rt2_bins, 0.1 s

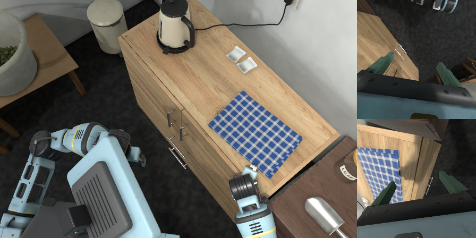R 410 -519 577, 31 -21 -93, -88 32 -36, 110. L 426 -70 607, 0 0 -100, 0 100 0, 110. Camera 121 -319 1767, 39 7 -92, 12 -99 -2

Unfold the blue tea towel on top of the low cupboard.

0 133 124 130 116 130 147 0 128 128 128 128 128 128 0
